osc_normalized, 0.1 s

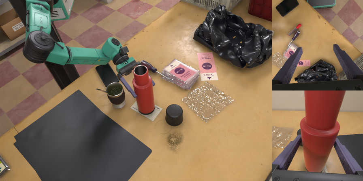R 463 -501 142, 53 -76 -36, -82 -57 0, 80. L 445 -78 393, 0 0 -100, 0 100 0, 80. Camera 517 -1057 856, -9 61 -79, 99 -1 -12

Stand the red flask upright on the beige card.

[-0.060, 0.078, 0.029, 0.000, 0.000, 0.000, -1.00, 0.000, 0.000, 0.000, 0.000, 0.000, 0.000, -1.00]
